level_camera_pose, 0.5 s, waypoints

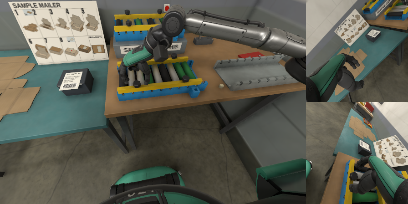R -54 292 304, 0 100 0, -99 0 15, 58, tips 15 11 124, 24 83 125, 6 84 125, -10 40 66, -22 39 60. L -586 181 23, 0 100 1, -2 1 -100, 46, tips 15 -16 124, 24 -78 126, 7 -77 125, -10 -40 66, -22 -39 59. Base. Head -10 45. Camera 1244, 2 81 58, 100 -3 0
R487573326500600500401500515058t500500500i500500500m500500500r500500500l500500500 L354545256500600501498501400046t500500500i500500500m500500500r500500500l500500500 B500500500 E500500

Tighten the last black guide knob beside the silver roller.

R487575326500600500401500515045t500506500i500493500m500492500r500501500l501500499 Lt500499500l500500499 E499500
